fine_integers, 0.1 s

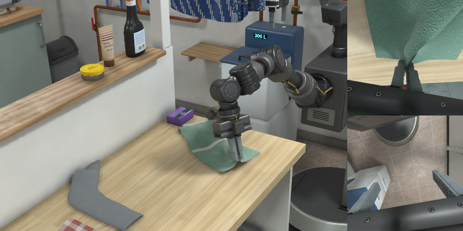R 312 52 207, 0 0 -100, 0 100 0, 110. L 58 888 37, -29 14 -95, -44 -90 0, 7. Camera -604 2133 879, 52 -73 -44, -82 -57 -4
31246,5201,20678,16,-31415,27,11000,5753,88761,3701,-29485,6853,4952,710

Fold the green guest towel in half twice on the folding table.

31252,5104,20683,14,-31415,4,11000,6528,88363,7629,-29313,6656,5466,500
